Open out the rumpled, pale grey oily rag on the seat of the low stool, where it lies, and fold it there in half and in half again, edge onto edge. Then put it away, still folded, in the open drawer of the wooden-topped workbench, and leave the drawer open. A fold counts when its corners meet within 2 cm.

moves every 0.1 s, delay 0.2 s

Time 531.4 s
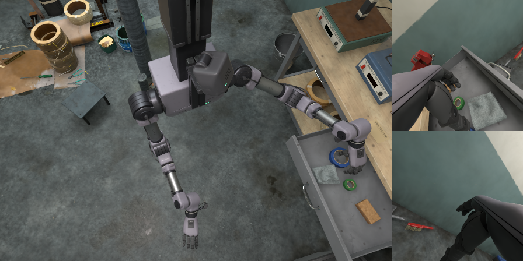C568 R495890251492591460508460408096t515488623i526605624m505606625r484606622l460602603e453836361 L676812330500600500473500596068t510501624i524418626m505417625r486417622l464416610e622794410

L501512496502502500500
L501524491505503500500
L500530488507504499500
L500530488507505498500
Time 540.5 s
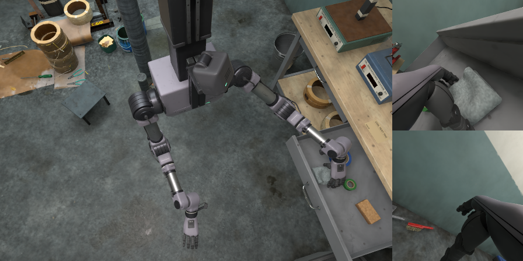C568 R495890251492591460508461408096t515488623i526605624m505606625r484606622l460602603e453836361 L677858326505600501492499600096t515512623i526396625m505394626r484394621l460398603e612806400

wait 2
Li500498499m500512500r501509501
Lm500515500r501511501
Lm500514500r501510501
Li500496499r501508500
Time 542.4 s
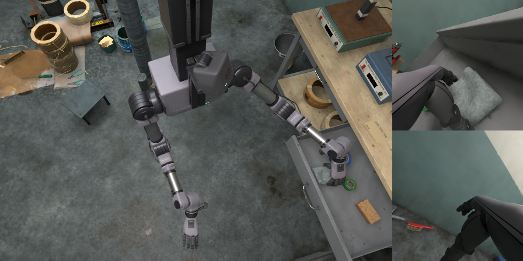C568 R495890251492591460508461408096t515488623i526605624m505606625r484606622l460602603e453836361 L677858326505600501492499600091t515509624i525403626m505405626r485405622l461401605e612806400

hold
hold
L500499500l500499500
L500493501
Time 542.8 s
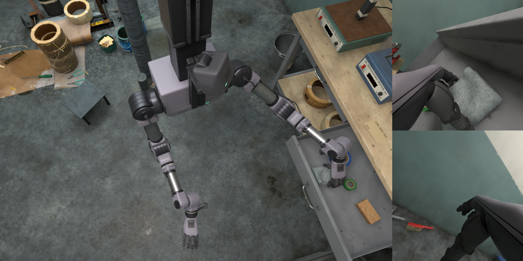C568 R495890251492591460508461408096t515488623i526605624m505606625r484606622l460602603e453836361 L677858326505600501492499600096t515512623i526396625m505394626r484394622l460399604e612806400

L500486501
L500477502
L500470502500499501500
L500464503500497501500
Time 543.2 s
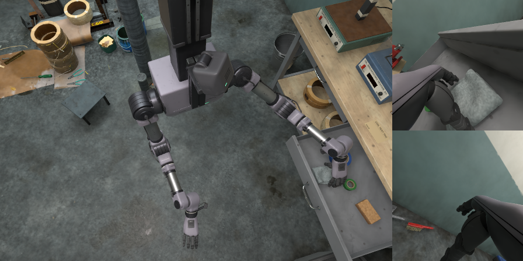C568 R495890251492591460508461408096t515488623i526605624m505606625r484606622l460602603e453836361 L677852326505600501492499600096t515512623i526396625m505394626r484394622l461399604e613805402

L500461504500495502500
L501459505499494502500
L501460505499495502500
L500462504500495502500
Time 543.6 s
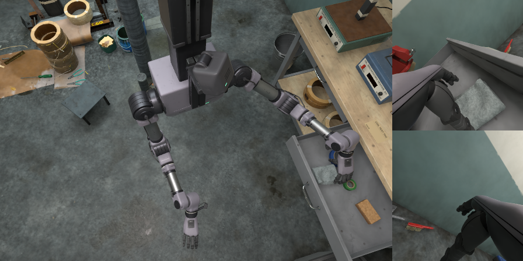C568 R495890251492591460508461408096t515488623i526605624m505606625r484606622l460602603e453836361 L677835328504600501485500599096t515512623i526396625m505394626r484394622l461399604e617801408

L500465503500495502500
L500471503499496502500
L500478503499497502500
L500488502500498501500
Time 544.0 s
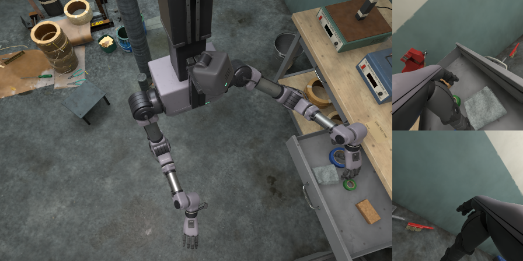C568 R495890251492591460508460408096t515488623i526605624m505606625r484606622l460602603e453836361 L677820330501600500478500598096t515512623i526396625m505394626r484394622l461399604e621796410

hold
hold
hold
L502513499500502500500t500498501i500502501m500501500r500502500l500502501
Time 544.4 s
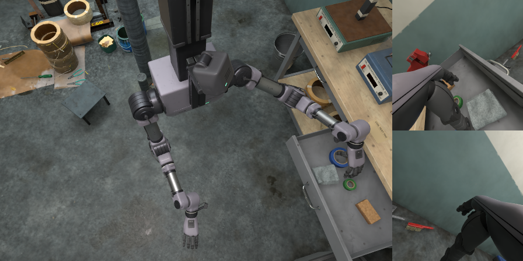C568 R495890251492591460508460408096t515488623i526605624m505606625r484606622l460602603e453836361 L677817330500600500476500597096t515512623i526396625m505394626r484394622l461399604e621795411

L504527498501504499500t500499500m500500499r500505500
L504534498502505499500t500488503i500506502m500503500
L503535498502505499500t500497501i500501500m500500499r500501500
L504535498501505499500m500503500r500501500
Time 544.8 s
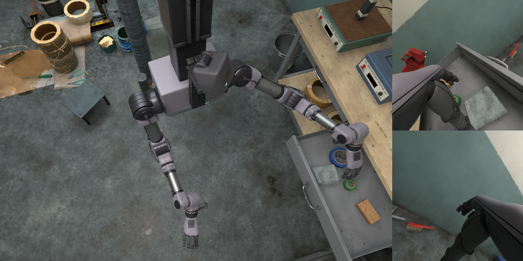C568 R495890251492591460508461408096t515488623i526605624m505606625r484606622l460602603e453836361 L678826330501600502481499598096t515509624i526398626m505395625r484398622l461402605e620798408

L504536498501505499500t500490502i500503501m500503501
L504535498501505498500t500501500i500496499m500502501r500501500
L504536498501505498500t500498500i500496499m500501500
L503533498501503499500t500492501i500502500m500503499
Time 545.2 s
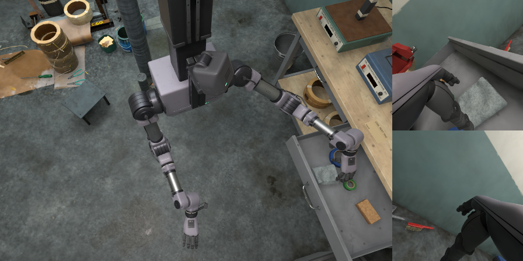C568 R495890251492591460508460408096t515488623i526605624m505606625r484606622l460602603e453836361 L680842329502600503489497599086t515501626i525402627m505398626r484399622l461402606e616801403

L501532499t501480503i500509502m500506500
L500526500t501484502i500507502
L500518501t500513497i501495498m500497500
L500509500t500520497i501492498
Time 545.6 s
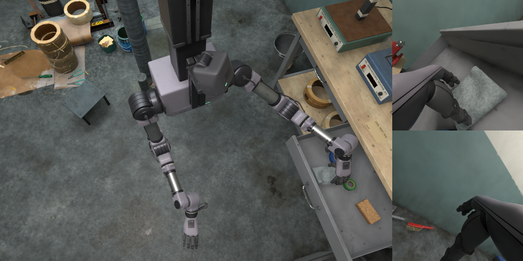C568 R495890251492591460508460409096t515488623i526605624m505606625r484606622l460602603e453836361 L681855328503600504491496600069t515488628i525406628m505403626r484399622l461402606e614802397

Lt500522495i501491497
Lt500512497i501492497m500497500
Lt500503500i501494497m500498500
Lt500498501i501494497
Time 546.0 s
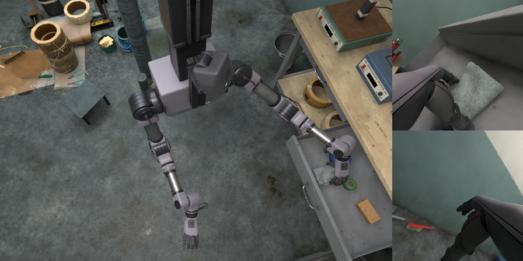C568 R495890251492591460508461408096t515488623i526605624m505606625r484606622l460602603e453836361 L681857328503600503491497600096t515511623i525401626m505398625r484399622l461402606e614802397

Lt501488502i501494497
Lt501486502i501494497
Lt502484500i501494497
Lt501488499i501495497
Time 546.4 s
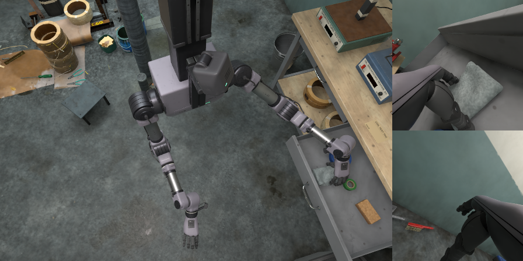C568 R495890251492591460508461408096t515488623i526605624m505606625r484606622l460602603e453836361 L681857328503600503491497600088t516501625i525400626m505397625r484399622l461402606e614803397

Li501495497
Li501495497
Li501495497
Li501495497
Li501496497
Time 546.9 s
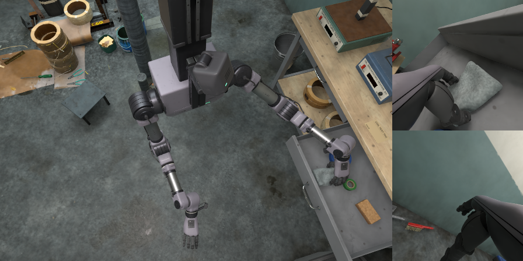C568 R495890251492591460508461408096t515488623i526605624m505606625r484606622l460602603e453836361 L681857328503600503491497600077t517490624i525399626m505397625r484399622l461402606e614803397

hold
hold
Li500498499
hold
Lt498509500i499514503m500511500r501509500l501505502
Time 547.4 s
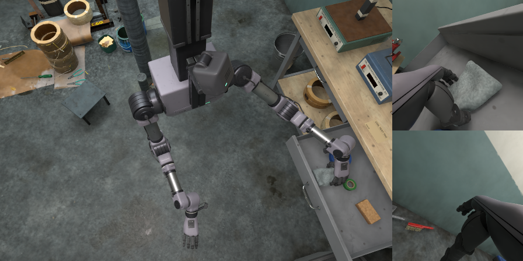C568 R495890251492591460508461408096t515488623i526605624m505606625r484606622l460602603e453836361 L681857328503600504491497600079t517490624i526395623m505397625r484399622l461402606e614803397

Lt498513500i499513503m500509500r500505500l501503501
Lt498515500i499508503m500505500r500499500l500498499
Lt499513499i500497501m500495500r499492500l499493497
Lt500510498i501495500m500489500r499492500l498491496
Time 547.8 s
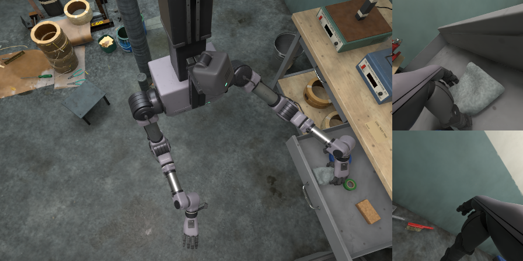C568 R495890251492591460508460408096t515488623i526605624m505606625r484606622l460602603e453836361 L681857328503600503491497600082t515502625i525405626m505405625r485403622l462408608e614803397

Lt500506499i501491498m500489500r499494500l498493496
Li501491497m500491500
Li501492497m500496500
Lm500501500
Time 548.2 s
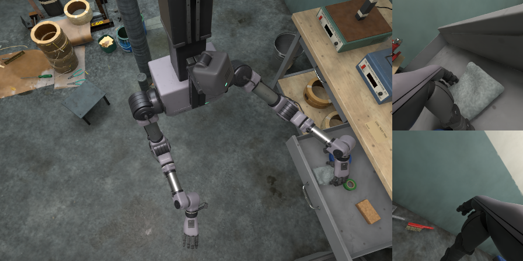C568 R495890251492591460508461408096t515488623i526605624m505606625r484606622l460602603e453836361 L681857328503600504491497600096t515512623i526397625m505393625r484394622l461400604e614803397

Li500499500m500502500
Li500502501
Li499505502m500501500
Li499506502
Li499506501m500501500
